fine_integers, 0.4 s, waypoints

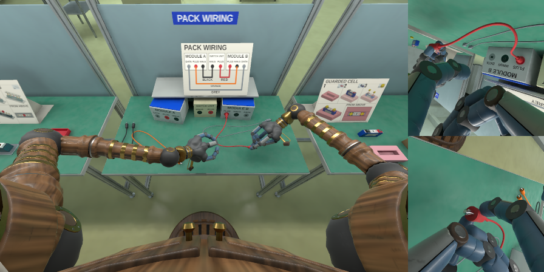R 550 -281 115, -34 67 -66, 60 69 40, 0, tips 0 35 115, 21 -1 181, 0 -8 139, -14 -5 181. L 527 -58 171, 51 -71 -49, 12 62 -77, 0, tips 0 -35 115, 25 0 179, 0 8 139, -25 0 179. Base. Head 0 56. Camera 108 -1 879, 56 0 -83, 0 -100 0
54964,-28105,11484,-6547,-23584,-8226,0,0,3498,11471,2099,-51,18054,0,-769,13944,-1390,-491,18119,52661,-5775,17096,-1633,23255,-11610,0,0,-3507,11452,2468,-1,17929,-1,786,13884,-2480,-1,17918,0,0,0,10,9784

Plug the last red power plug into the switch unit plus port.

53911,-28963,12454,-6480,-22015,-7485,0,0,3383,12070,1434,-70,17744,0,-1564,12716,-727,-391,17775,51518,-15021,15576,1991,22615,-11881,0,0,-3472,12162,2440,-10,18003,0,1536,12726,-2410,-32,17987,9,-4,0,1,9780
